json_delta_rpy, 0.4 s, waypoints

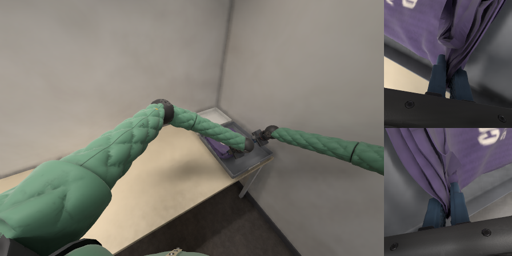R 884 -360 87, 39 28 -88, 72 51 48, 8. L 756 -178 85, 40 27 -88, -72 -51 -48, 7. Base. Camera 151 4 824, 75 10 -66, 13 -99 -1

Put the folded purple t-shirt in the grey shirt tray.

{"right": {"position": {"x": -7.7, "y": -4.7, "z": -9.3}, "rotation": {"roll": 0.2, "pitch": -0.7, "yaw": 0.0}, "grip": 0.06}, "left": {"position": {"x": -8.0, "y": -5.4, "z": -9.4}, "rotation": {"roll": 0.6, "pitch": -0.4, "yaw": 0.0}, "grip": 0.05}, "base": {"forward": 0.1, "left": 0.0, "turn_left": 0.0}}
